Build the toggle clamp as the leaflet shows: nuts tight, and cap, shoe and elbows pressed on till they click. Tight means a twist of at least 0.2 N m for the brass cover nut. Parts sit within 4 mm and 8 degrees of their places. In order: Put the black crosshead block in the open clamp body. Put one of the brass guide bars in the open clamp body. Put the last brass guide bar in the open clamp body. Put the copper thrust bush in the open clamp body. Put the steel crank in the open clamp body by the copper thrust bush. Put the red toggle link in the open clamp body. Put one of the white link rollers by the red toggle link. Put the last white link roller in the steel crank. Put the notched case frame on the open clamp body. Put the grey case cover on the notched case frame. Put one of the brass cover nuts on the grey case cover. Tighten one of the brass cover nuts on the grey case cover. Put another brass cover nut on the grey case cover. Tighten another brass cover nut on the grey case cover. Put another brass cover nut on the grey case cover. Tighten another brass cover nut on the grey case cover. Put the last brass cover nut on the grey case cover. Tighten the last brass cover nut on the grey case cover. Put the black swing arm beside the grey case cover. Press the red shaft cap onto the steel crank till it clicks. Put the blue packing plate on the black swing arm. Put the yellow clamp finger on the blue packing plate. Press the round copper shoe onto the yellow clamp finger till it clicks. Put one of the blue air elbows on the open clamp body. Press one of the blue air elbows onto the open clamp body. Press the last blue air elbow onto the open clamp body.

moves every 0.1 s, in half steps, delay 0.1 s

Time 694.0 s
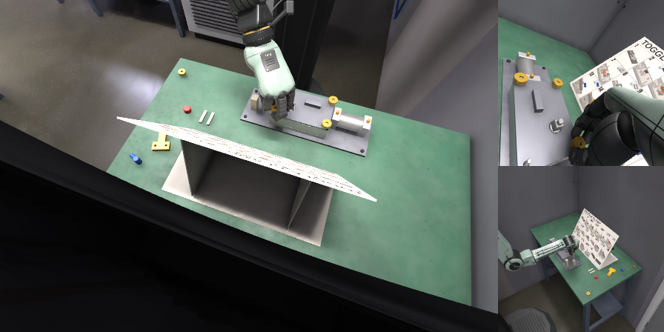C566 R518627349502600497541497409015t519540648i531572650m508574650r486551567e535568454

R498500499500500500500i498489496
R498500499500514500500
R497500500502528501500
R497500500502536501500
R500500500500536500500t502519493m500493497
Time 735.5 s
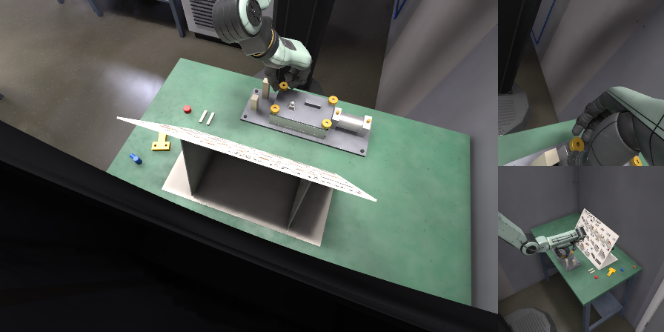C566 R523626367502600501592497539024t519535649i530577650m508578649r486548580e527552428

R501500498500494500500
hold
hold
R500502500500484500500
R500504500500472500500
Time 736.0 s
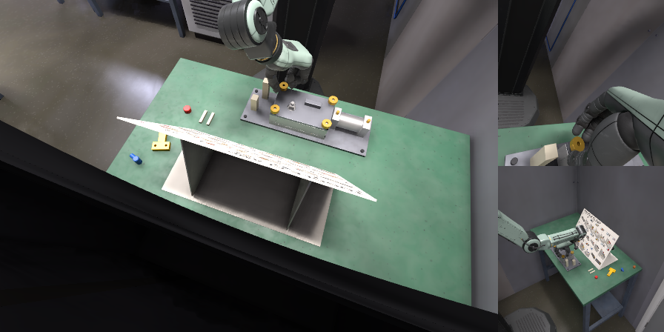C566 R523626367502600502588497548024t519535649i530577650m508578649r486548580e527550425

R501502498500480500500
hold
hold
R499500502
hold
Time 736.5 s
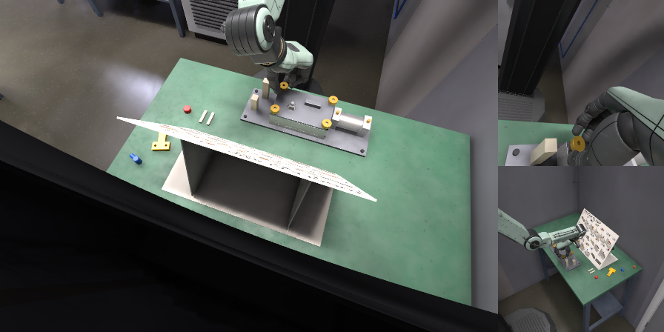C566 R523626366502600502580497559024t519535649i530577650m508578649r486548580e527549422

hold
Rt500503500i500496500m500497500
R500498500t500505500i500495500m500496500
Ri500495500m500496500
Rt500499500i500499500m500496500
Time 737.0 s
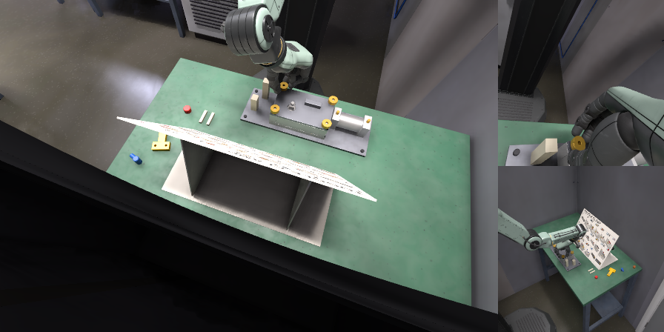C566 R523626367502600502581497559020t519536649i530575650m508576649r486548580e527549422

Rt501505499i500497499m500499500
Rt502514496i499493498m500496498r500501497
Rt503522493i499490496m499492496r500500496
Rt503524492i498489496m499491496
Ri498488496m499490496r500500497
Rr500500497
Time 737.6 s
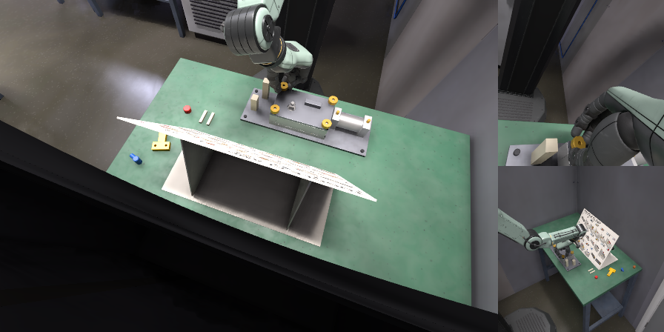C566 R523626367502600502581497559016t519539648i531573650m508574649r486548576e527549422

Rr500500497
Rm500491496r500501497
Rr500501497
hold
Rr500501497
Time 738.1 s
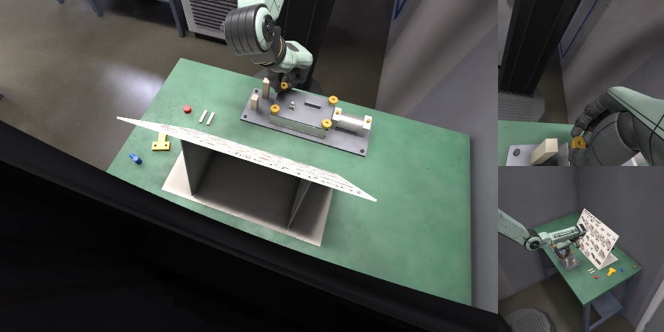C566 R523626367502600502580497559015t519539648i531572650m508573649r486549571e527549422

R502498501
hold
Rt502523492r500502499
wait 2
R502498501500516500500
R502498501500532500500
